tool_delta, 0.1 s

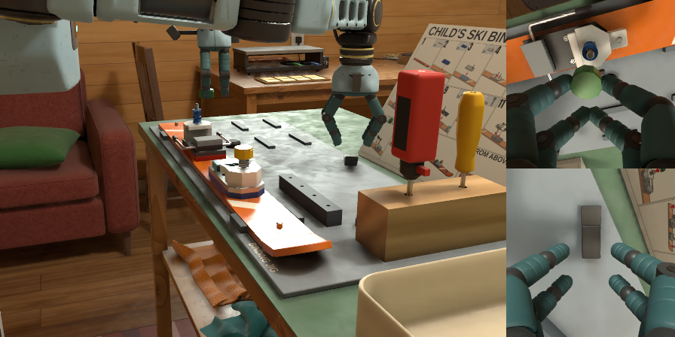R 183 250 987, 0 100 0, 99 0 -12, 38, tips 19 -27 131, 19 27 131, -19 27 131, -19 -27 131. L -76 181 1100, 0 100 0, -10 0 100, 22, tips 19 15 130, 19 -23 131, -19 -6 130, -19 4 130. Base. Camera 1140, 0 30 95, 100 0 0

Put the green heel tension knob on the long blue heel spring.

R500500500i500500500m500500500r500501500 L518503503500501500486t500484493i500526489m500523486r500477486 B500500500
